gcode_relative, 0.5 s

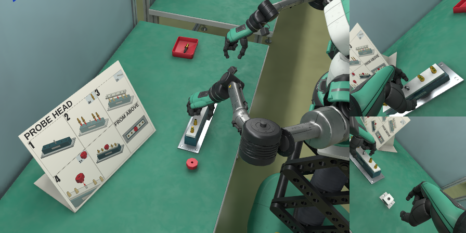R 467 -140 142, 0 0 -100, 94 34 0, 19, tips 15 23 124, 15 71 126, 6 43 74, -10 41 66, -21 39 59. L 501 148 58, 0 0 -100, -100 -7 0, 35, tips 14 -12 124, 14 -81 125, 6 -43 74, -10 -41 64, -21 -39 59. Base. Camera 203 1074 1036, 28 -64 -71, -92 -40 0

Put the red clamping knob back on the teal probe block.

T1 G91 G1 X0.0 Y0.0 Z0.0 A0.0 B0.0 C0.0 S18.3
T2 G91 G1 X0.6 Y0.6 Z26.7 A0.0 B0.0 C0.0 S35.2
T2 M100 (ring) 0.0 1.0 0.8
T2 M100 (little) -0.3 0.2 1.3
